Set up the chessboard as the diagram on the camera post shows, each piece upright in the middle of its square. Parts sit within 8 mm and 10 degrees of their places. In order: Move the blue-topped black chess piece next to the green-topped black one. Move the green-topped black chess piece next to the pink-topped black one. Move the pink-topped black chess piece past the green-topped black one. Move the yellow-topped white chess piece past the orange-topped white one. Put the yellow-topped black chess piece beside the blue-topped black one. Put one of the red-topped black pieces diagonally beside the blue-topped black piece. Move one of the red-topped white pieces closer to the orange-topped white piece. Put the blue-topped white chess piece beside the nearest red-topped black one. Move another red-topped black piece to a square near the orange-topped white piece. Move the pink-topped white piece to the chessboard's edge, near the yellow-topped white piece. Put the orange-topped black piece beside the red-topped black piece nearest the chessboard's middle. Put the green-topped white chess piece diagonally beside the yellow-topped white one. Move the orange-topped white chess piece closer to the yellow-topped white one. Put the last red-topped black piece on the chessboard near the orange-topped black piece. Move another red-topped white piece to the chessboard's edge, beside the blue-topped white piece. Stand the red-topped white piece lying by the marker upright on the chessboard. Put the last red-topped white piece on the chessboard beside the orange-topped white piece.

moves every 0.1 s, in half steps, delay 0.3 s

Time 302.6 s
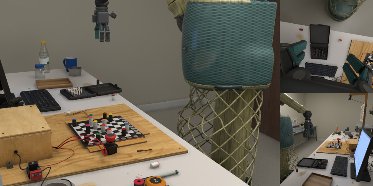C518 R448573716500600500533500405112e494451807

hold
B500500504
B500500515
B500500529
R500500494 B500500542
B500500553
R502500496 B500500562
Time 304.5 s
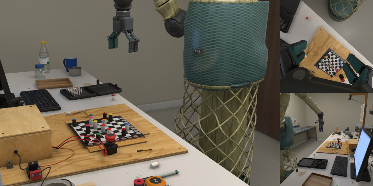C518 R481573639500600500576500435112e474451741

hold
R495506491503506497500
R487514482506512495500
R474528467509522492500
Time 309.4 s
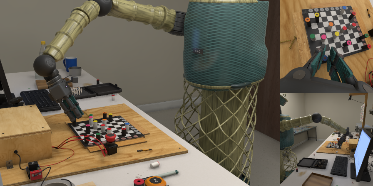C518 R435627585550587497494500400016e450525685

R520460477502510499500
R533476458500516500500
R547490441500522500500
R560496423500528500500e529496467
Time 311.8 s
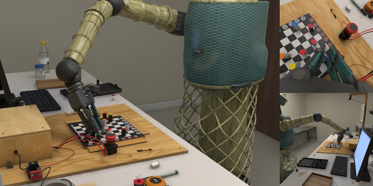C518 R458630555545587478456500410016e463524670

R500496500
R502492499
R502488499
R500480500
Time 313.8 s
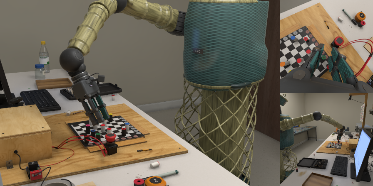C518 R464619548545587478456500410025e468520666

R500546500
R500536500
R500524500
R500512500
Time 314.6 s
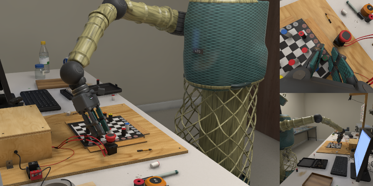C518 R464631548545587478456500410025e468528664

hold
hold
hold
R500498500
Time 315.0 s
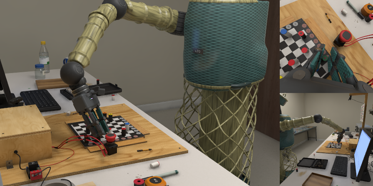C518 R464631548545587478456500410016e468528664

R500488500500500500495
R500476500
R500460500
R500446500
R500440500
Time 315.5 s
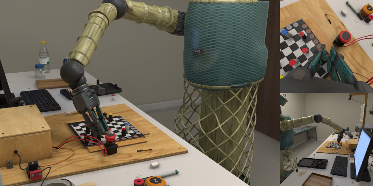C518 R464628548545587478456500410016e468526664

R500442503e498468515
R494450508
R485462516
R474478531
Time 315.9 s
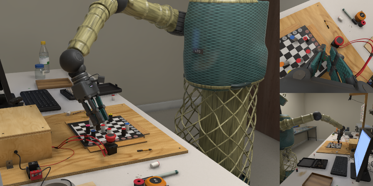C518 R464616548545587478456500410016e469519667

R463494543
R450510555
R445524561
R448534559
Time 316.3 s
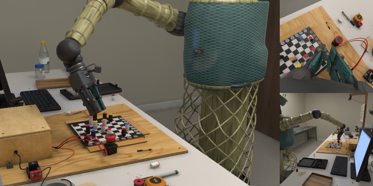C518 R458611554545587478456500410016e465513672

R457536548
R471528533
R482516521
R489506512
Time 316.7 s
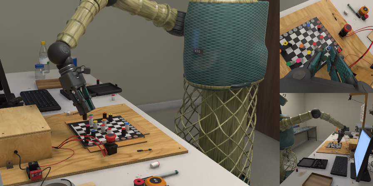C518 R447617566545586478456500410016e457514680

hold
hold
hold
hold
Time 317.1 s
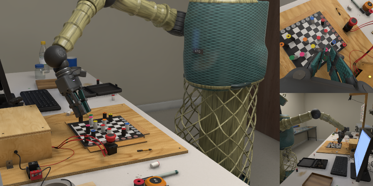C518 R444620569545587478456500410016e455515682

R504512499e494510502
R506528498
R502538499
R502538499
R501532502
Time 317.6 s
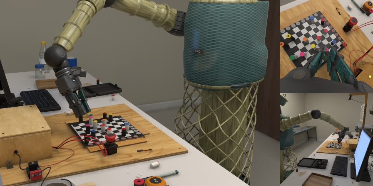C518 R445622569545587479456500410016e455517682

R501522502498500501500
R500512500
R500506500500500500510
R500502500500500500506
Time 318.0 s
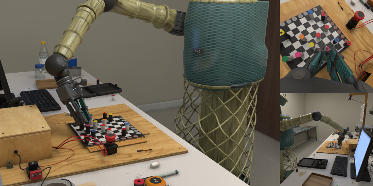C518 R445629569545587478456500410016e454521681

hold
hold
hold
R501494502
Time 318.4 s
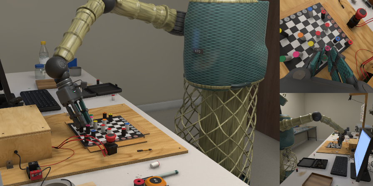C518 R445631569545587478456500410023e454522681

R501488502
R500478500
R503472497500502500503
R513472491500508500500
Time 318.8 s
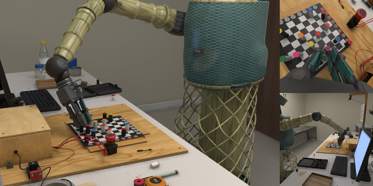C518 R445629569545587478456500410022e454521681

R526476488500514500500
R532490485500516500500
R529502485500516500500
R519506491
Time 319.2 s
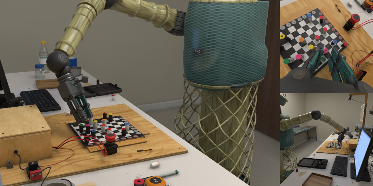C518 R448624568544587475451500413025e456515681

R507502496
hold
hold
hold
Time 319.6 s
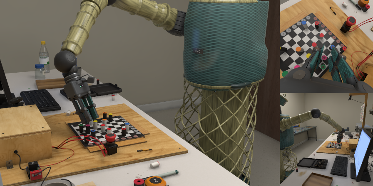C518 R452625566542587472445500416025e457513681

R502512499
R500524500
R500526500
R499518498
R500508500
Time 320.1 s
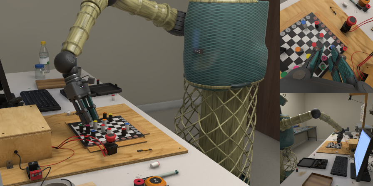C518 R452627566542587473445500416025e457515680

hold
R500498500500502500500
R500498500500502500487
hold
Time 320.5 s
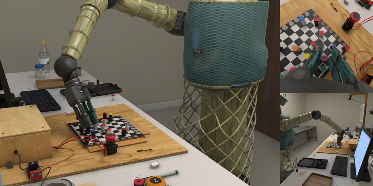C518 R452630566542587472445500416025e457516679

hold
hold
hold
R502490499500500500495
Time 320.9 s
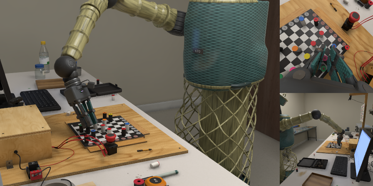C518 R452630566542587472445500417016e457516679

R502476499e498490507
R500458500
R500448503
R494452508500504500500
R485462516500508500500
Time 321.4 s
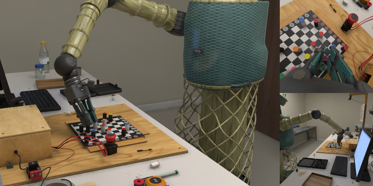C518 R452625565542586472445500417016e457513681

R474478531500514500500
R463494543500522500500
R459504547502524499500
R459506544502524499500
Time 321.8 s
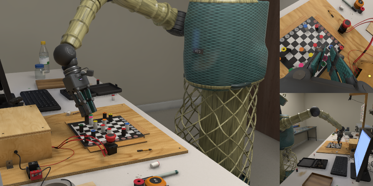C518 R449617568540587470441499419016e456506686

R469508535500518500500
R482508521500510500500e490494522
R491506511501506502500e494500511
R497504505e497500505
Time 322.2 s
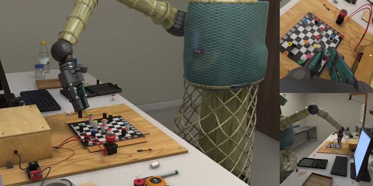C518 R440618578535586464427500431016e453501694

Re498500501
R500498500
hold
R503500497
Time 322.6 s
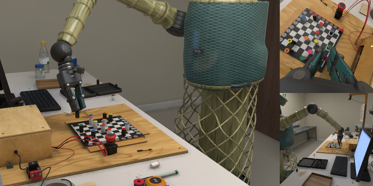C518 R438619580533587463425500434016e452501696

R503508497
R502520499
R502532499
R502540499
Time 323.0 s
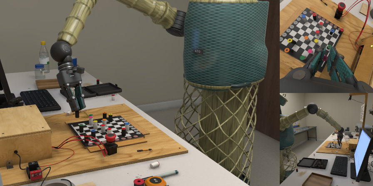C518 R439619580533587463425500434016e452502695

R502536499
R500528500
R500516500
R503510500
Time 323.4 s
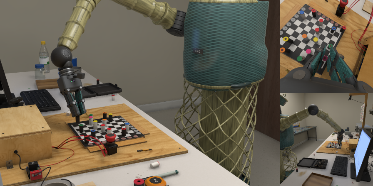C518 R439626580533587463425500434016e451507693

R503504500500500500510
R501500502500500500505
hold
R500500500
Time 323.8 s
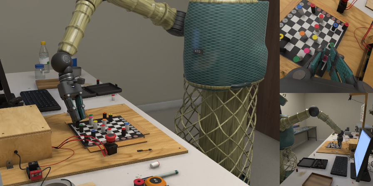C518 R439630580533587462425500434016e450508693

R502498499
R502494499
R500486500
R500480500
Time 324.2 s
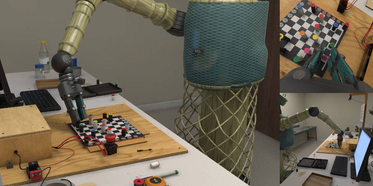C518 R439630580533587462425500434021e450508693

R507474499500500500504
R516470497
R530474495
R547486493
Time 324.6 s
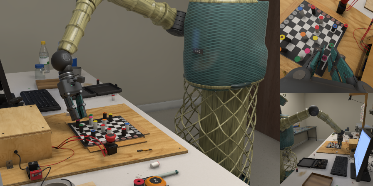C518 R439627580533587462425500434021e451505694

R559498491
R560504490
R552508492
R536510495
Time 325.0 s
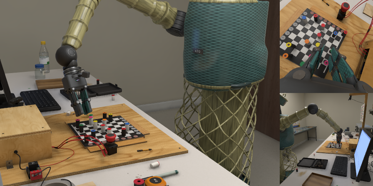C518 R449622578533587462425500434025e455500692

R521508497
hold
hold
hold
